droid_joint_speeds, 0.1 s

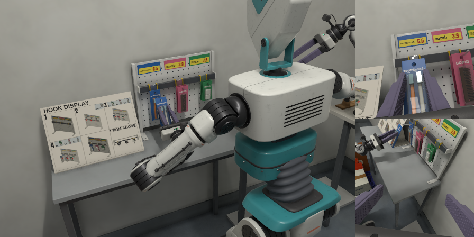R joints -37 70 95 125 -50 96 -15, 288 -336 397, 53 58 -63, 76 -65 3, 128. L joints 22 51 -64 114 -81 -61 -61, 542 209 207, 92 -10 37, -11 -99 1, 34. Torso joints 304. Base. Camera -649 733 804, 80 -40 -45, -47 -88 -6

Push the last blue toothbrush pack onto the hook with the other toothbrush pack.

[0.00, 0.00, 0.00, 0.00, 0.00, 0.00, 0.00, 0.00, 0.10, 0.01, 0.08, 0.05, 0.18, 0.10, -0.12, 0.78, 0.000, 0.000, 0.000, 0.00]
